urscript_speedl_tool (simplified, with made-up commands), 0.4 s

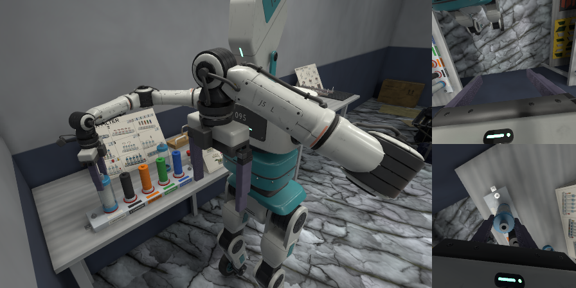R -459 547 710, 0 100 0, -15 0 99, 57. L -4 330 398, 0 100 0, 67 0 -74, 128. Base. Camera 1516, -1 48 88, 100 2 0

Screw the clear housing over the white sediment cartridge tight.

right: speedl(in_tool([0.000, 0.000, -0.002, 0.00, 0.00, 0.33]), a=5)
right: rq_move(148)
left: speedl(in_tool([0.000, 0.000, 0.000, 0.00, 0.00, 0.00]), a=5)
left: rq_move(0)
set_base([0.000, 0.000, 0.000])
